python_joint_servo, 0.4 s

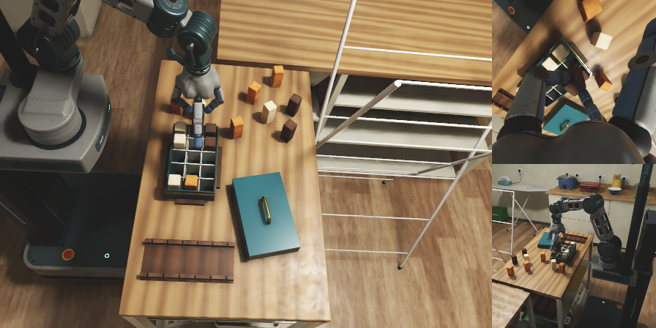R joints -91 108 21 93 0 66 -20, 442 47 173, -1 0 -100, 100 6 -1, 29, tips 0 -24 157, 126 0 136, 0 25 158, -126 0 136. Torso joints 594. Base. Camera 492 -594 1011, 9 49 -87, 100 0 10
arm.servo_j([-1.580, 1.885, 0.365, 1.622, -0.007, 1.161, -0.356])
arm.gripper.move(0.029)
arm.move_thumb(0.000, -0.024, 0.157)
arm.move_index(0.126, 0.000, 0.136)
arm.move_middle(0.000, 0.025, 0.158)
arm.move_ring(-0.126, 0.000, 0.136)
torso.move(0.594)
base.move(0.000, 0.000, 0.000)

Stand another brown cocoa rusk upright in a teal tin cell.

arm.servo_j([-1.370, 1.850, 0.464, 1.486, 0.003, 1.197, -0.473])
arm.gripper.move(0.014)
arm.move_thumb(0.000, -0.021, 0.156)
arm.move_index(0.127, 0.000, 0.136)
arm.move_middle(0.000, 0.019, 0.156)
